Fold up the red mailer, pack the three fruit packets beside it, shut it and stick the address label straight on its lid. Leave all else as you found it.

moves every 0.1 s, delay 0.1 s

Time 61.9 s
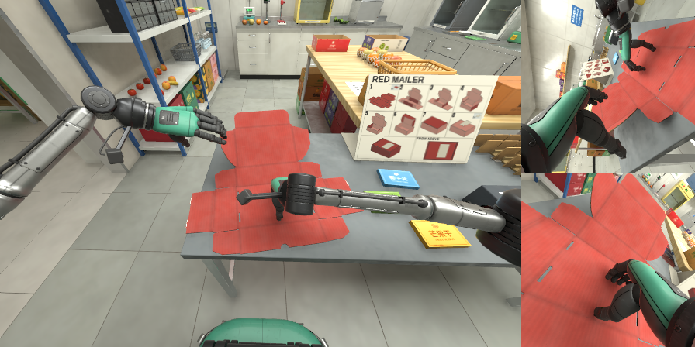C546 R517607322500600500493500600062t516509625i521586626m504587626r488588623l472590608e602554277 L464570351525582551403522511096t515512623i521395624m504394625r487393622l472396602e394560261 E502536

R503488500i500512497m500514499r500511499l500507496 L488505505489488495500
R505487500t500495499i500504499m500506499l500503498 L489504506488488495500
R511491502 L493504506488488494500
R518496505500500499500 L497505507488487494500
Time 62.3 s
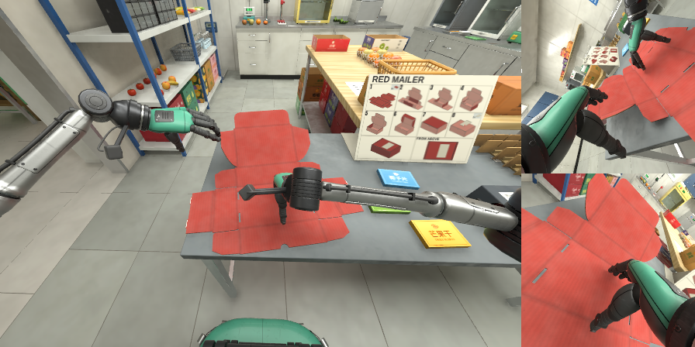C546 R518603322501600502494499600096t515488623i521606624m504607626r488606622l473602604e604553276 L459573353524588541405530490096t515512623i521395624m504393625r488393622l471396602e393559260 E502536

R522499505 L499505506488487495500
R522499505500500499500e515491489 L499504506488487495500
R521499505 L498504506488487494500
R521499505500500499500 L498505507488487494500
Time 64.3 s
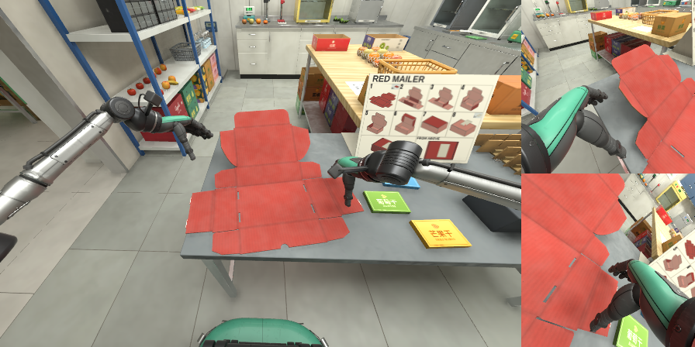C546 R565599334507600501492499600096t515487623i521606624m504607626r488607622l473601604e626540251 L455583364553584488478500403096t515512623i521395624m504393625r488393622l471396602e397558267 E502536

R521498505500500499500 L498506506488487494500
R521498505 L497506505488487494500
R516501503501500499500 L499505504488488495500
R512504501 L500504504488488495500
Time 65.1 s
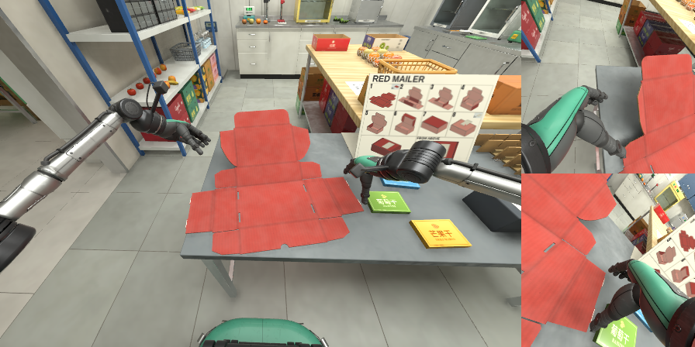C546 R578601336509600502492498600096t515487623i521606624m504607626r488607622l473601604e629538245 L455587368571568483511466407096t515512623i521395624m504393625r488393622l471396602e401558271 E502536

R509505501 L501504503488488495500
R508506501 L501503503489489495500
R505510501 L501502502494494497500
R501512501 L501500501498498499500
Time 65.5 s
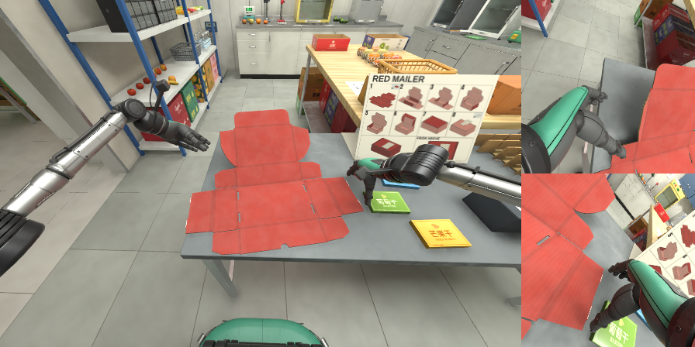C546 R582604337509600502492498600096t515487623i521606624m504607626r488607622l473601604e629538244 L456588370579560485522451416096t515512623i521395624m504393625r488393622l471396602e403558273 E502536

R499512500 L500500500
R499509499
R497505497
R494502495500501500500
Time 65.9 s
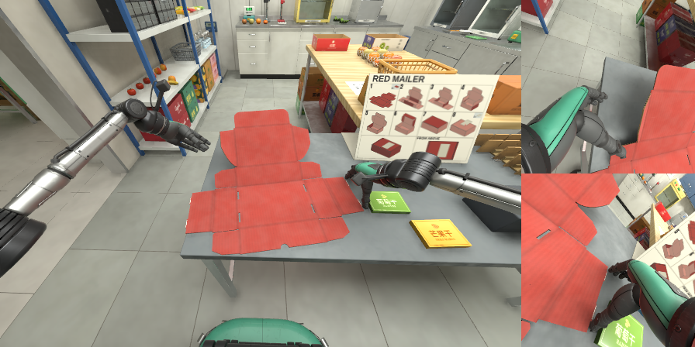C546 R581608337509600502492498600096t515487623i521606624m504607626r488607622l473601604e629540245 L456588370579560486523450416096t515512623i521395624m504393625r488393622l471396602e403558273 E502536

R491500492500503500500
R490500490500504500500
R490500488500505500500
R489500487500505500500
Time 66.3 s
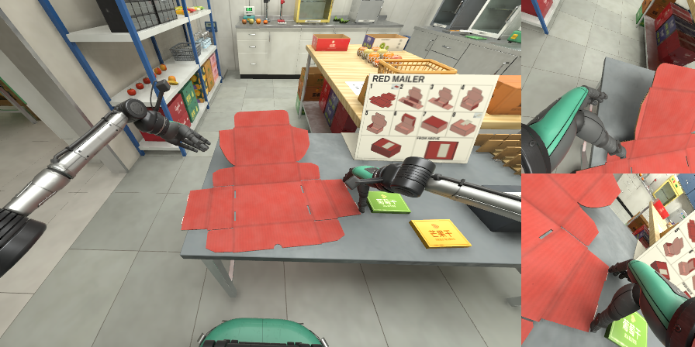C546 R578608333509600502497498600096t514487623i521606624m504607626r488607622l473601604e629540245 L456588370579560486523450416096t515512623i521395624m504393625r488393622l471396602e403558273 E502536

R489500488500505500500t501500500e499498503
R490500490499505500500
R492499492t502501500
R494500494500502500500
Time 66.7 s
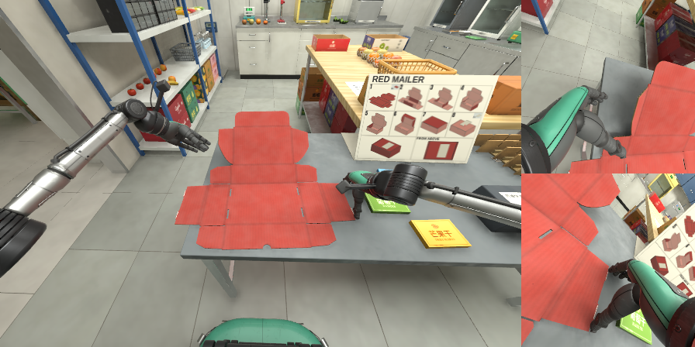C546 R574608329509600501504499600096t515487623i521606624m504607626r488607622l473601604e629540245 L456588370579560486523450416096t515512623i521395624m504393625r488393622l471396602e403558273 E502536

hold
hold
hold
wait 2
L500498498
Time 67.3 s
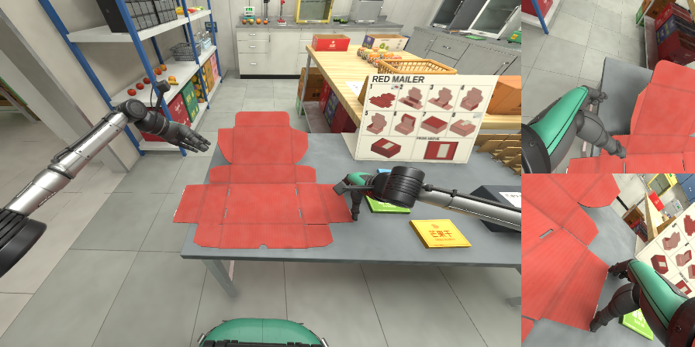C546 R573608328509600501505499600096t515488623i521606624m504607626r488607622l473601604e629540246 L456588370579560486523450416096t515512623i521395624m504393625r488393622l471396602e403558273 E502536

Rt500499499
Rt500498499
Rt500497498
Rt500499500
Rt500501501
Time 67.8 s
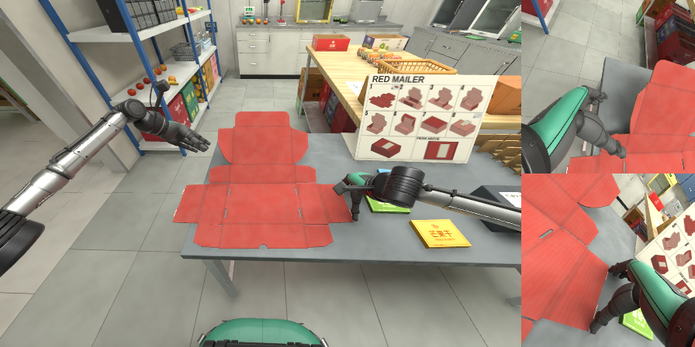C546 R573608328509600501505499600096t515486621i521606624m504607626r488607622l473602604e629541246 L456588369579560486523450416096t515512623i521395624m504393625r488393622l471396602e403558273 E502536

Rt500502502
hold
Rm500499499
Rt500501500
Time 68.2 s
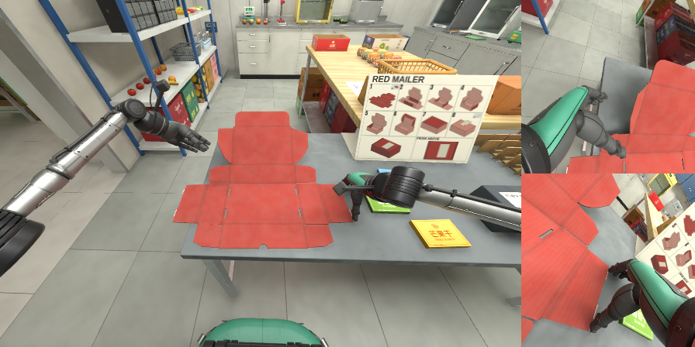C546 R573609328509600501505499600096t515487623i521606624m504607626r488607622l473602604e629541246 L456588369579560486523450416096t515512623i521395624m504393625r488393622l471396602e403558273 E502536

hold
hold
hold
hold
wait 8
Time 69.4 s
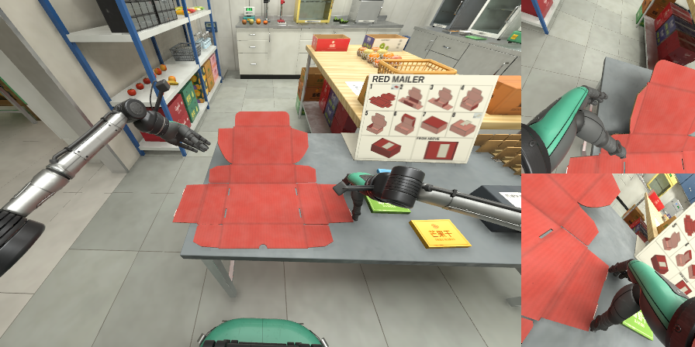C546 R573609328509600501505499600096t514488623i521606624m504606625r488607622l472603603e629541246 L456588369579560486523450416096t515512623i521395624m504393625r488393622l471396602e403558273 E502536

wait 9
R499493502
R497486504
R485488502501498502500
R472494500501497505500m500501501
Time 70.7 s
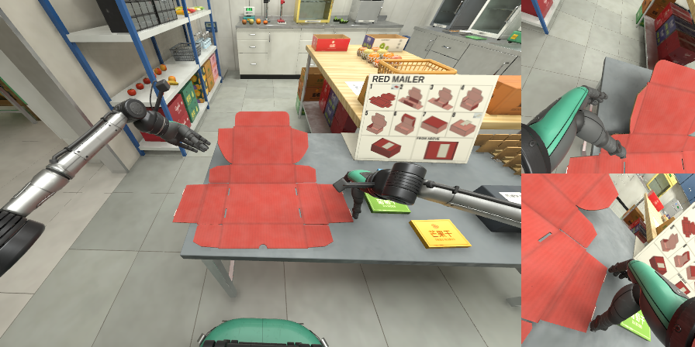C546 R572606328509600501505499600096t515488623i521606624m504606625r488607622l472603603e628540246 L456588369579560486523450416096t515512623i521395624m504393625r488393622l471396602e403558273 E502536

R466498499501496506500
R468498499502497505500
R481501499502498503500
R494505499 L500499499
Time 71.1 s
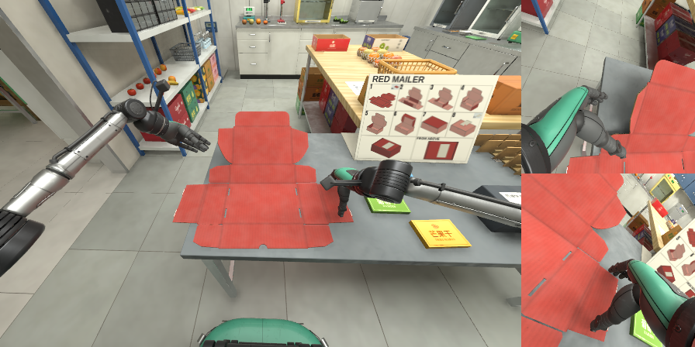C546 R559604328502600503500497600096t515488623i521606624m504607626r488607622l472603603e626543251 L456588369579560486523450416096t515512623i521395624m504393625r488393622l471396602e403558273 E502536

R499509499
R500511500
R500508500
hold
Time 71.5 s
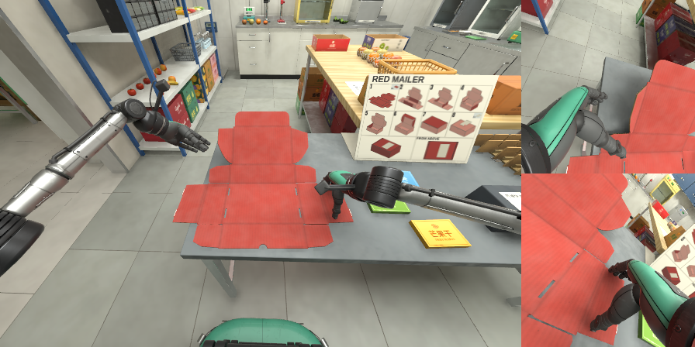C546 R557608328501600504500496600096t515488623i521606624m504607626r488607622l472603603e625544252 L456588369579560486523450416096t515512623i521395624m504393625r488393622l471396602e403558273 E502536

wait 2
Rt501500500
R500502500
R500505500
R500508499t502501500
R501511499
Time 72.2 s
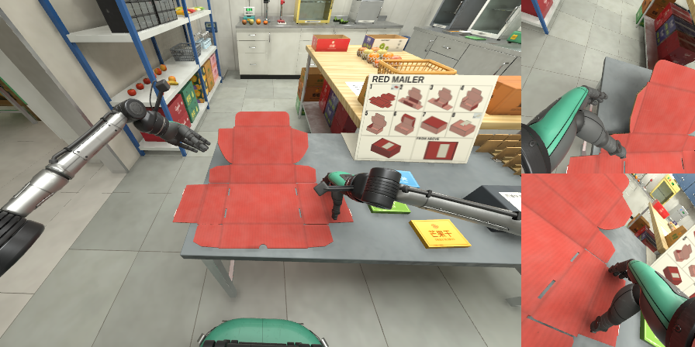C546 R557608329501600504500496600096t514487622i521606624m504606625r488607622l472603603e625545252 L456588369579560486523450416096t515512623i521395624m504393625r488393622l471396602e403558273 E502536

R501512499
Rt503504501
Rt503505501
Rt504506502
hold
R501513499
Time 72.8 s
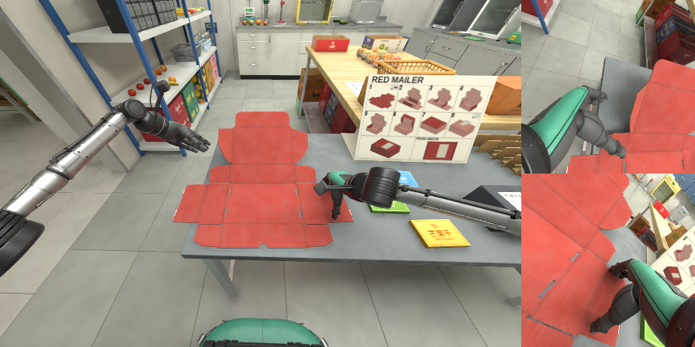C546 R557608329501600504500496600096t514486622i521606624m504606625r488607622l472603603e625545253 L456588369579560486523450416096t515512623i521395624m504393625r488393622l471396602e403558273 E502536

R501515498
R501516498
Rt505506501
R501517498
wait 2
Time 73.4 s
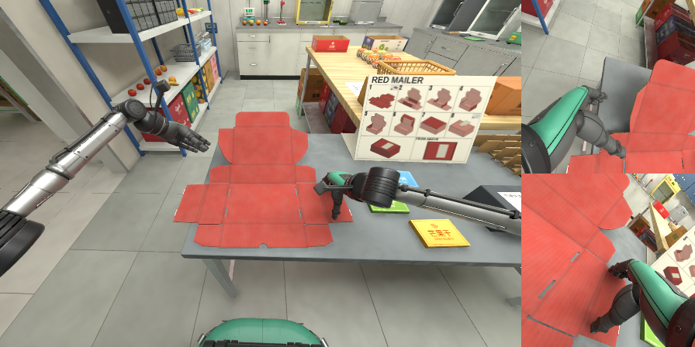C546 R557608329501600504499496600096t514486622i521606624m504607625r488607622l472603603e625545253 L456588369579560486523450416096t515512623i521395624m504393625r488393622l471396602e403558274 E502536

Rt505506502
Rt506506502
hold
Rm501500501
Rt506506502
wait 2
L515501503
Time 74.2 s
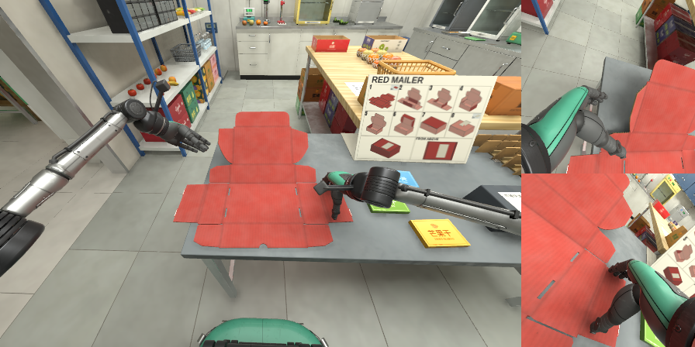C546 R557608329501600504499496600096t514486622i521606624m504606625r488607622l472603603e625545253 L456588369579560486523450416096t515512623i521395624m504393625r488393622l471396602e403558274 E502536

Rt506506501 L530502504
L538502504e511501509
L537502503
Rt508505501 L537502503
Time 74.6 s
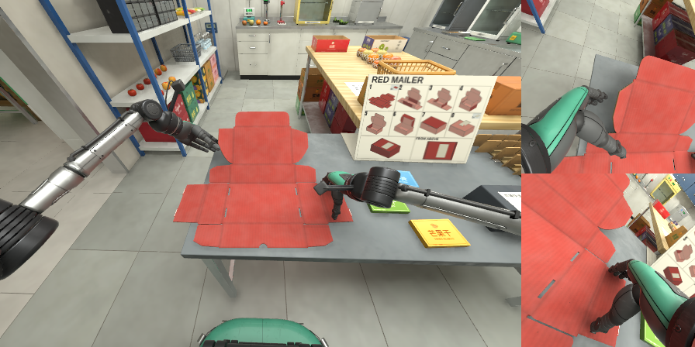C546 R557608329501600504499496600096t514486622i521606624m504607625r488607622l472603603e625545253 L468588370579560486523450416096t515512623i521395624m504393625r488393622l471396602e406559276 E502536

Rm501500502 L535502504
Rt507505501 L522501504
hold
L501502502
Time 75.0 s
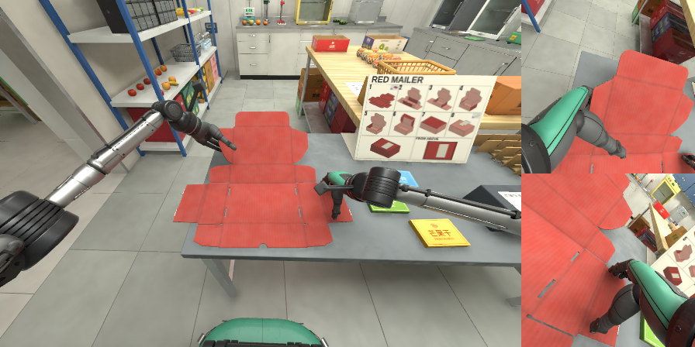C546 R557608329501600504499496600096t515486622i521606624m504607626r488607622l472603603e625545253 L479588371579560486523450416096t515512623i521395624m504393625r488393622l471396602e412560280 E502536

Rm500500501
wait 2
L500503503
Rt507505501 L500504504
Rm501499500 L501503504
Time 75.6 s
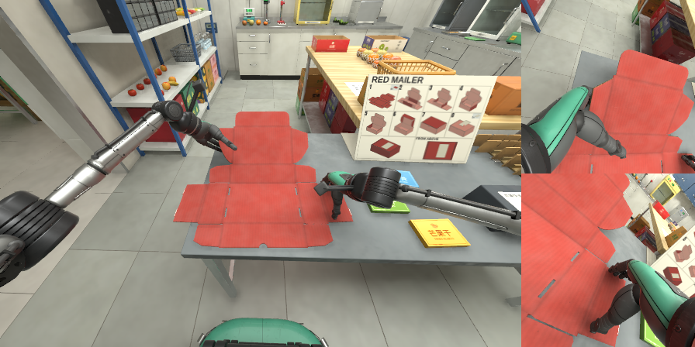C546 R557608329501600504499496600096t515486622i521606624m504607626r488607622l472603603e625545253 L479588371579560486523450416096t515512623i521395624m504393625r488393622l471396602e412560280 E502536

hold
L501502503
hold
Rt506505501
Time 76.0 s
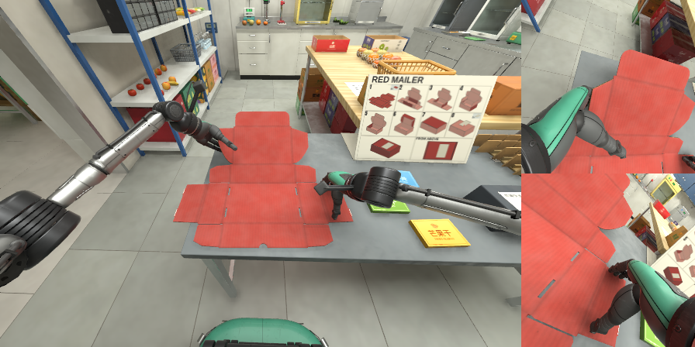C546 R557608329501600504499496600096t515486621i521606624m504607625r488607622l472603603e625545253 L479589371579560486523450416096t515512623i521395624m504393625r488393622l471396602e412560280 E502536

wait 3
Rt505506501 L501486493
L501473484500501501500
L500475480503505501500
Rm500499502 L500486481506509501500
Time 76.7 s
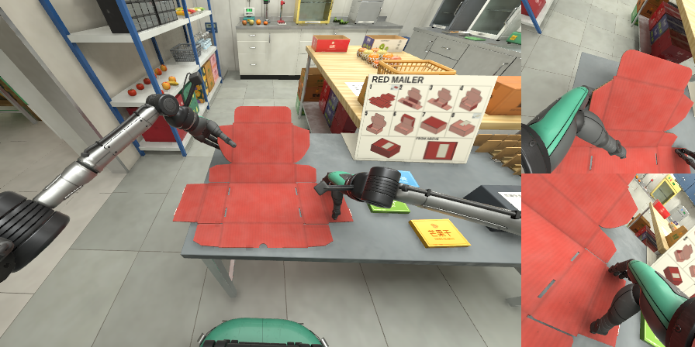C546 R557608329501600504499496600096t515486621i521606624m504607625r488607622l472603603e625545253 L480581366578561485522451415096t515512623i521395624m504393625r488393622l471396602e409559279 E502536

Rt505506502 L500492482507511501500
L500492483508512501500i500499500
Rt505506502m501498501 L500495483508512500500
L500497483507512499500
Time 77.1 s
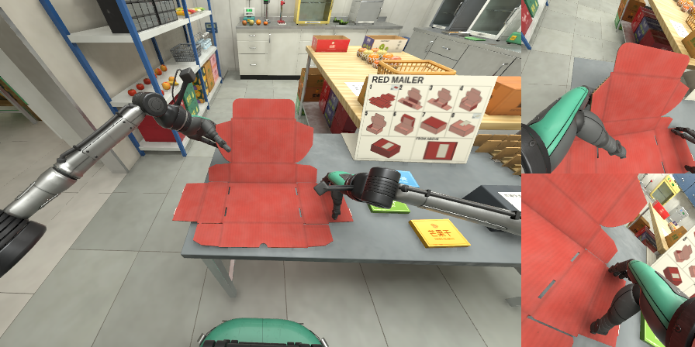C546 R557608329501600504499496600096t514486621i521606624m504606626r488607622l472603603e625545253 L479577358575564481509462408096t515512623i521393624m504393625r488393622l471396602e404559274 E502536

L500499483507512499500i500501500e488499488
L499499484508512500500
L499501484508514501500
L498501485509515501500
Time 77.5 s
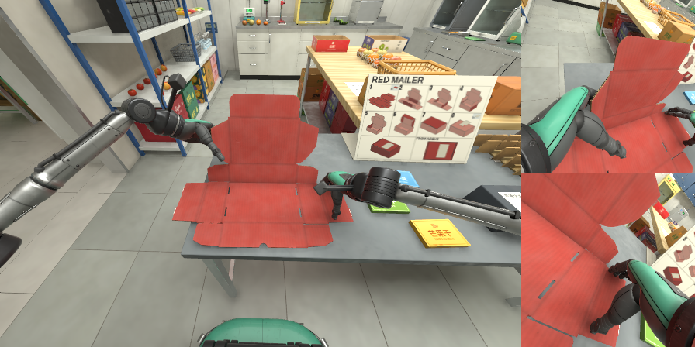C546 R557608329501600504499496600096t514486621i521606624m504606625r488607622l472603603e625545253 L478576349571566476492474404096t515512623i521397625m504393625r488393622l471396602e398559268 E502536

L498502484509516502500
Rt505506501 L498501484509516502500i501496499
L498503486509516501500
L497505487510515500500i501495499
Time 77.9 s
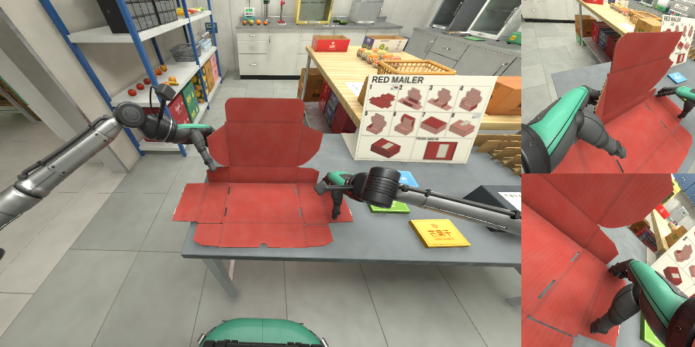C546 R557608329501600504499496600096t514486621i521606624m504607625r488607622l472603603e625545253 L477576342563572470470487405096t515512623i521396625m504393625r488393622l471396602e395559264 E502536

L497506487510515500500
L497506487509515500500
L498506488509513502500
L499507487509510504500i501502501
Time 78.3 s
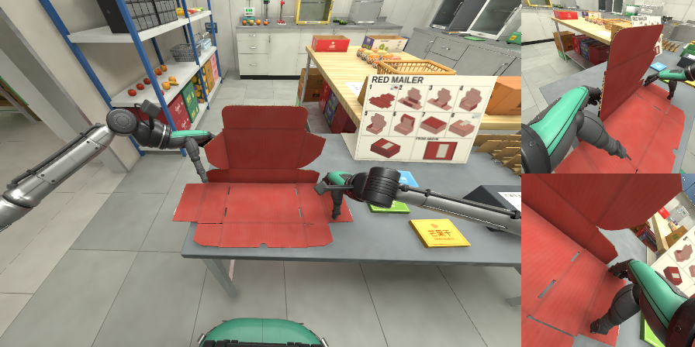C546 R557608329501600504499496600096t514486621i521606624m504607625r488607622l472603603e625545253 L475578335556577469451500413096t515512623i521391623m504393625r488393622l471396602e393560260 E502536

L500507487510509504500
L500507487510509504500i501504502
L500508487509509505500i501505502
L499508487509509505500
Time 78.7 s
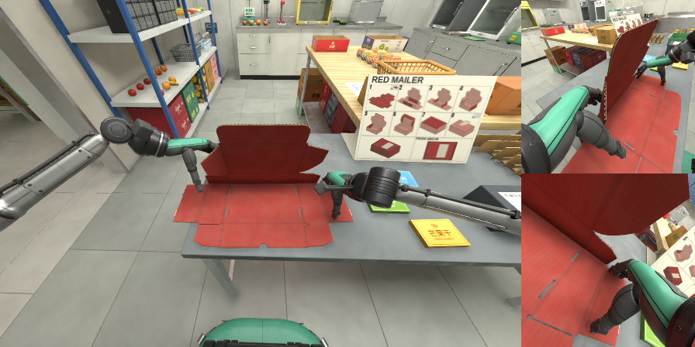C546 R557608329501600504499496600096t514486621i521606624m504607625r488607622l472603603e625545253 L474581329547584474439510421096t515512623i521391623m504393625r488393622l471396602e390559256 E502536

L499510487510511507500i500505502
Rm501497502 L499512487510512508500
L499513486510512509500
L499513487511511510500
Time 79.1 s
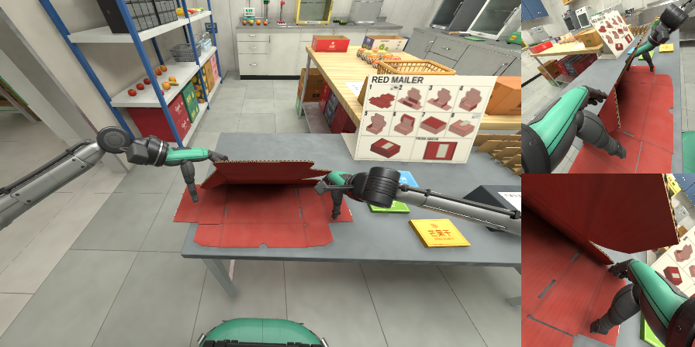C546 R557608329501600504499496600096t514486621i521606624m504607625r488607622l472603603e625545253 L473585323535592482427514434096t515512623i522394624m504393625r488393622l471396602e388558252 E502536

L499513489510510509500
L498514492509509509500
L498514493508509509500
L499513493508508508500
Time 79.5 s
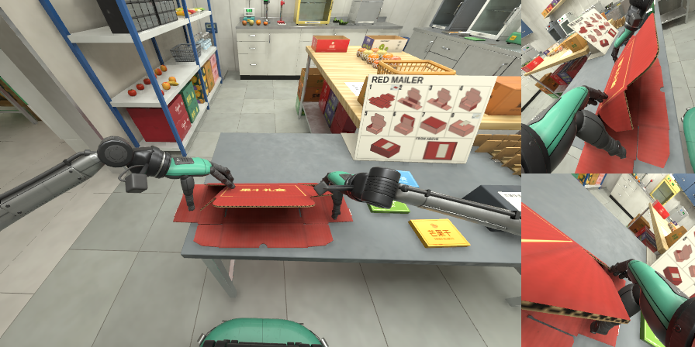C546 R557608329501600504499496600096t514486621i521606624m504607626r488607622l472603603e625545253 L471590318520598493416513447096t515512623i522394624m504393625r488393622l471396602e386556249 E502536

Rm501497501 L499510496505505505500i499503501
hold
hold
L501502503498500500500i501505502
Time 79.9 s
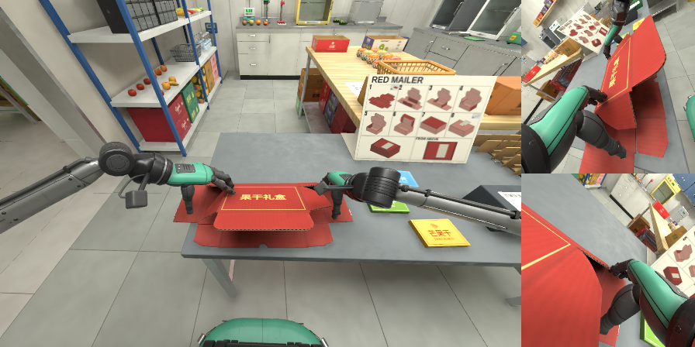C546 R557608329501600504499496600096t514486621i521606624m504607625r488607622l472603603e625545253 L471593316514599499412512453096t515512623i520392623m504393625r488393622l471396602e385555248 E502536

L501498506494496498500i501506502
L502493510491493495500e502500506
Rm501496501 L502490513490491493500
L502489514489490492500i500504501
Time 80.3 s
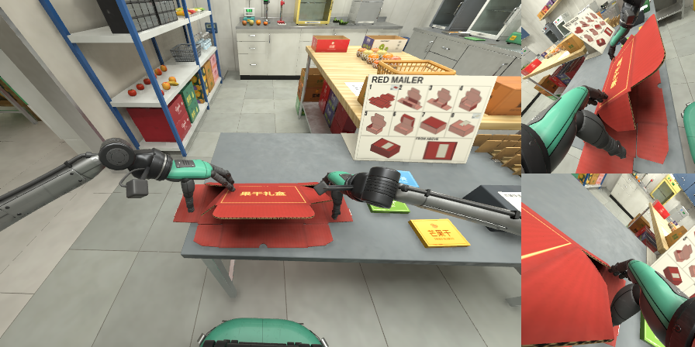C546 R557608329501600504499496600096t514486621i521606624m504607625r488607622l472603603e625545253 L471591318520598492416513447096t515512623i521395625m504393625r488393622l471396602e385556249 E502536

L502489513489491492500
L502489513490491492500i500501500
L502491514491491493500
L502492515491491494500
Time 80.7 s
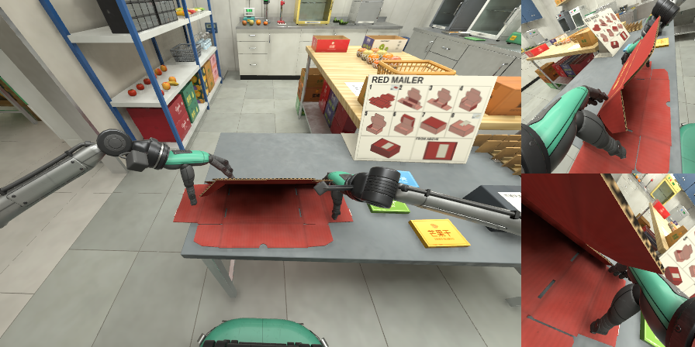C546 R557608329501600504499496600096t514486621i521606624m504607625r488607622l472603603e625545253 L472586322532593482425513435096t515512623i521398625m504393625r488393622l471396602e387557251 E502536

L502493516490491495500i500501500
L502494516490491495500i500502500
L503494516491491495500i500503501
L502494515491491495500i500506502
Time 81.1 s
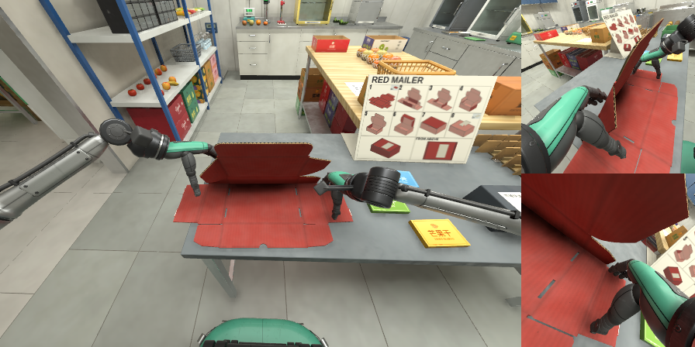C546 R557608329501600504499496600096t514486621i521606624m504607625r488607622l472603603e625545253 L473582328544586474437509423096t515512623i521398625m504393625r488393622l471396602e389558255 E502536

L502495516491490496500i500507502
Rm501496502 L502496518490489497500i500504501
L503497519490488497500
L504496518490487498500i500501500
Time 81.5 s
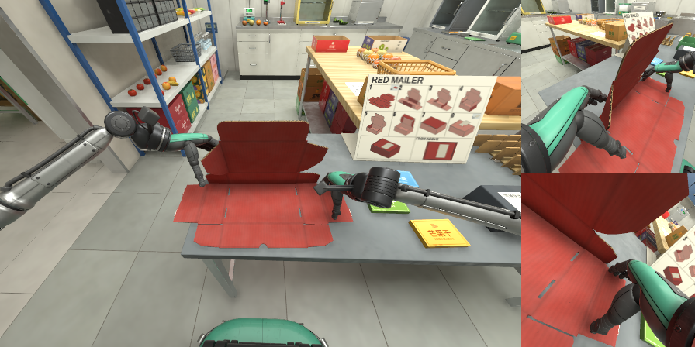C546 R557608329501600504499496600096t514486621i521606624m504607625r488607622l472603603e625545253 L474579334553579470449501414096t515512623i521403626m504393625r488393622l471396602e392559259 E502536

L504497518490487498500
Rm501495501 L503497519491488498500
L503499519491488498500i500494499
L503501519491487498500i500491498
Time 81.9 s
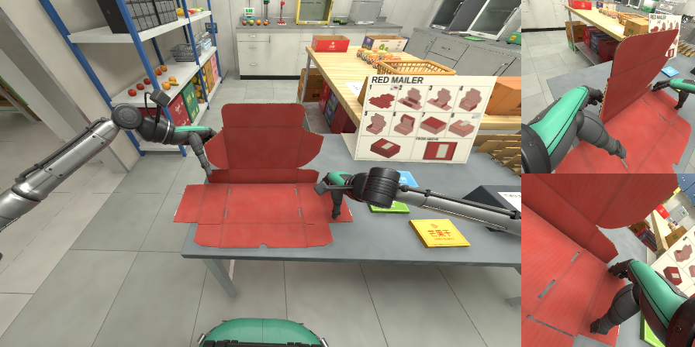C546 R557608329501600504499496600096t514486621i521606624m504607625r488607622l472603603e625545253 L476577340560574469464491407096t515512623i521404626m504393625r488393622l471396602e395560263 E502536

L504502519492487499500i500492498
L504503519492487499500
L503503519492487499500
Rm500495502 L500503517492488499500
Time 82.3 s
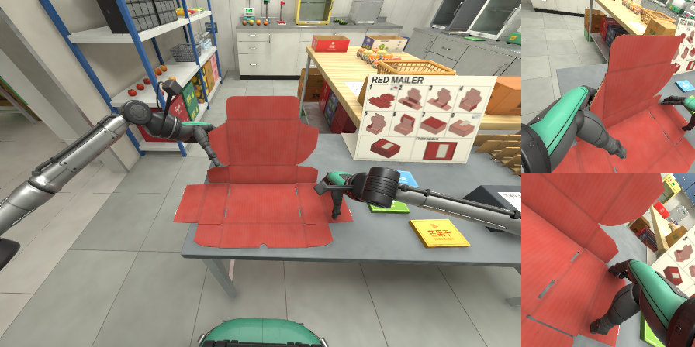C546 R557608329501600504499496600096t514486621i521606624m504607625r488607622l472603603e625545253 L477577348568568473482479404096t515512623i521395624m504393625r488393622l471396602e398560267 E502536

L486502513495492499500
L470503509
L460503506499499500500
L459503505498499500500e487491489
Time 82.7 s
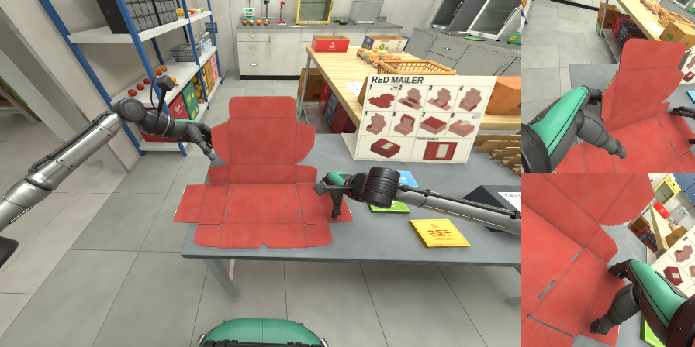C546 R557608329501600504499496600096t514486621i521606624m504607625r488607622l472603603e625545253 L469578353572565476493472404096t515512623i521394624m504393625r488393622l471396602e397559267 E502536

Rt505507502 L459503505
Rm501495502 L463502505499499501500
L477502504
hold
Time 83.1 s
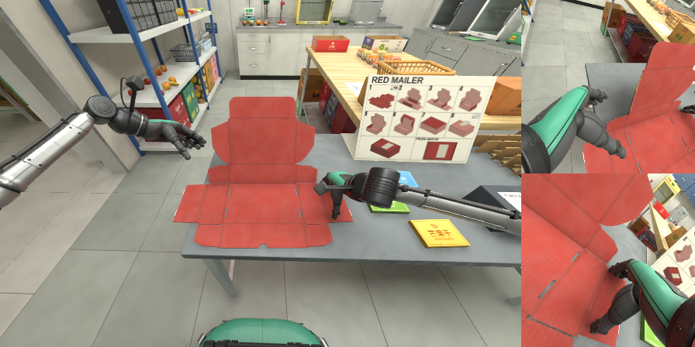C546 R557608329501600504499496600096t514486621i521606624m504606625r488607622l472603603e625545253 L453578354572565476495471405096t515512623i521394624m504393625r488393622l471396602e393556263 E502536

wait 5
Rt504506501
hold
hold
hold
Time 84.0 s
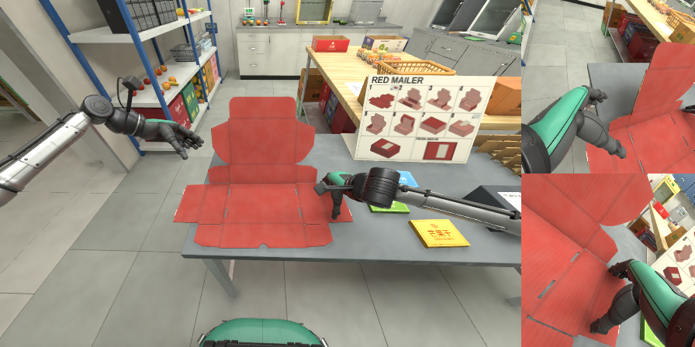C546 R557608329501600504499496600096t514486621i521606624m504607625r488607622l472603603e625545253 L452578354572565476495471405096t515512623i521394624m504393625r488393622l471396602e392556263 E502536

hold
hold
hold
Rm501495501
hold
hold
hold
hold
Rt505507502
hold
hold
hold
L500501502
hold
hold
Rm501496502
hold
hold
hold
Rt504506501
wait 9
Rm500495501
hold
hold
hold
hold
hold
hold
Rm501495502
hold
R501516498
R499507498
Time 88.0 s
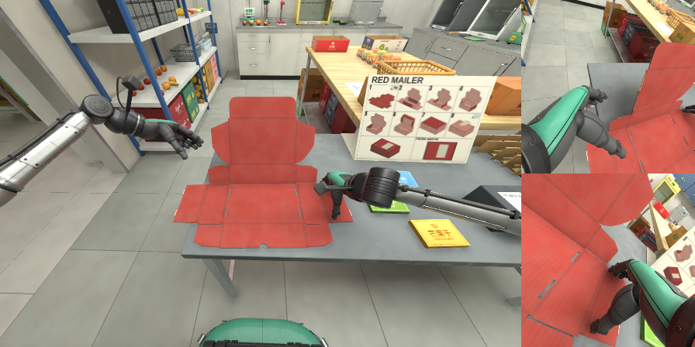C546 R557608329501600504499496600096t514486621i521606624m504607625r488607622l472603603e625545253 L452578354572565476495471405096t515512623i521394624m504393625r488393622l471396602e392556263 E502536

R495497499500500500500t505506502 L501502502
R486492500500493501500 L501506502502501499500
R478491500500485500500t500500501m501497500 L501512500506502499500
R474492500500481500500t497497500m500503499 L501515498507503498500
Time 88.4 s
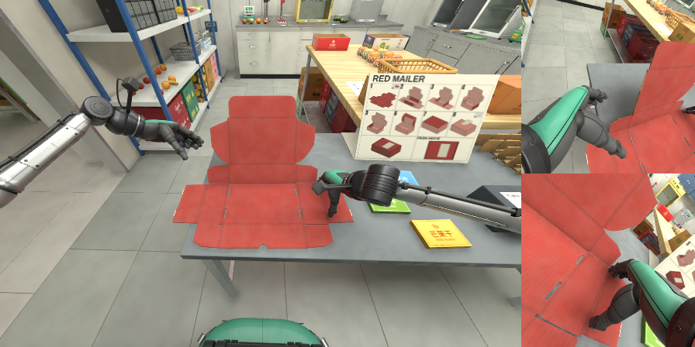C546 R553606328500600503492497600096t519492623i521606624m505602627r488607622l472603603e625545253 L452580354572565476493473404096t515512623i521394624m504393625r488393622l471396602e392556261 E502536

R474494501500481500500m499504499 L502516498507504498500
R474495501499481500500t498498500m499504499 L502517499507504499500
R474495500499481500500e493497513 L502517500507503499500
R473494500499481500500 L502516499507503498500
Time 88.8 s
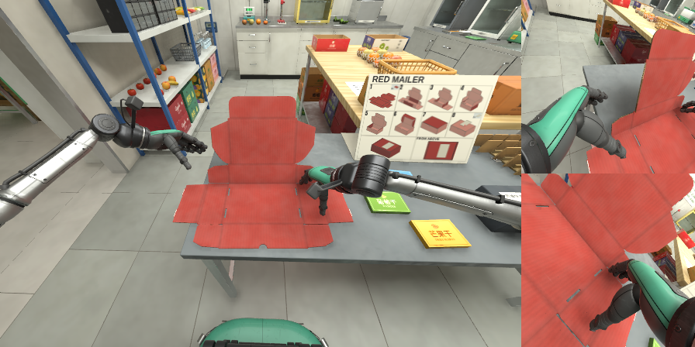C546 R542604328500600502464498593096t516488623i521606624m504606626r488607622l472603603e622545257 L453586354572566480488483402096t515512623i521394624m504393625r488393622l471396602e392559259 E502536

R473494500499481500500 L502516499507503498500
R473495499499481500500 L501517499507503499500
R474495500500481501500 L501517499506503499500
R474495500499480500500 L501516499507503498500
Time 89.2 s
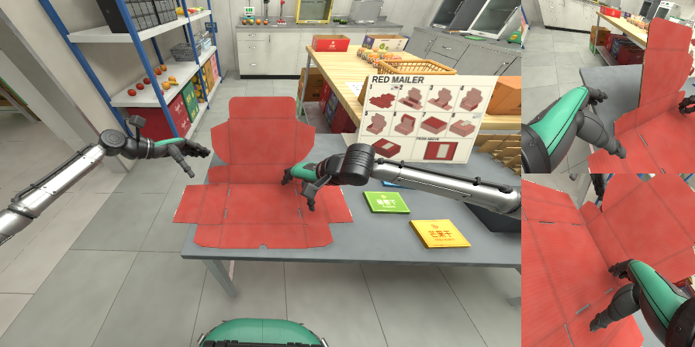C546 R530601328500600501439499580096t515488623i521606624m504606625r488607622l472603603e618544264 L453594354572567483483494402096t515512623i521394624m504393625r488393622l471396602e393563256 E502536

R473495500499480500500 L502516499507504498500
R473495500499481500500 L502517499507504499500
R475495500499482500500 L501516499506503499500
R484496500500488500500e490497511 L501510499504502499500
